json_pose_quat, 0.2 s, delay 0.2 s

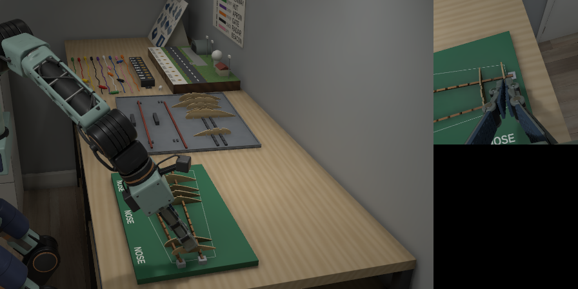R 467 -586 915, 49 0 -87, 0 -100 0, 2. Base. Camera 250 -1455 1537, 27 87 -42, 96 -28 3
{"arm": {"position": [0.467, -0.586, 0.915], "rotation": [0.000, -0.967, 0.000, -0.254], "gripper": 0.002}, "base": [0.000, 0.000, 0.000]}

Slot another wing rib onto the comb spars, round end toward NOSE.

{"arm": {"position": [0.468, -0.586, 0.912], "rotation": [0.005, -0.967, -0.003, -0.253], "gripper": 0.000}}
